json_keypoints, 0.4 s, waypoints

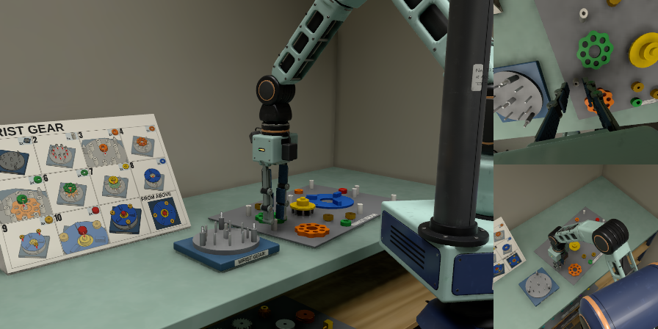R 413 290 52, -1 0 -100, 66 -75 0, 34. Base. Camera -691 492 386, 97 -12 -19, -12 -99 0
{"arm": {"points": [413.6, 289.9, 172.4, 395.1, 310.0, 52.4, 430.6, 269.3, 52.3]}, "base": [0.0, 0.0, 0.000]}

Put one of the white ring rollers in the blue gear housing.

{"arm": {"points": [411.8, 289.0, 160.9, 394.0, 309.3, 40.9, 430.0, 269.1, 40.9]}, "base": [-1.3, 0.0, 0.000]}
